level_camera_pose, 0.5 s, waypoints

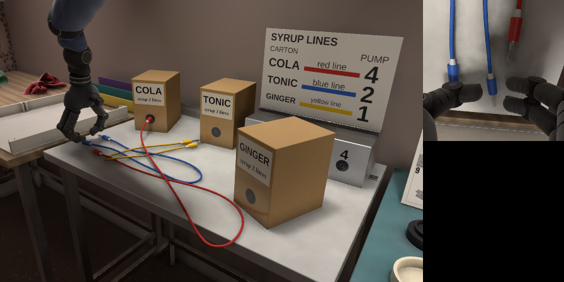R -395 411 969, -7 99 9, -57 4 -82, 28, tips 0 -26 159, 15 25 160, -15 24 160. Base. Camera 1295, 1 40 92, 100 -2 0
R401603492493599509443504418028t500500500i500500500m500500500 B500500500

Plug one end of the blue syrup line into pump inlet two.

R402608493493599510455505411024t500502499i500498499m500499500
